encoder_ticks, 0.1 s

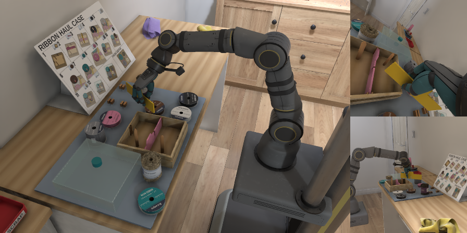R joints 1 15 -4 89 43 60 -74, 527 78 115, 3 9 -100, 60 79 9, 0, tips 12 33 104, 20 42 105, 4 44 105. Torso joints 385. Base. Camera 180 770 749, 24 -70 -67, -95 -32 0
2055,2214,1999,3059,2537,2730,1211,0,12,33,104,20,42,105,4,44,105,385,0,0,2048

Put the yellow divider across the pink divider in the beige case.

2058,2204,2027,3075,2547,2815,1110,0,17,62,88,15,28,98,4,31,97,385,0,0,2048
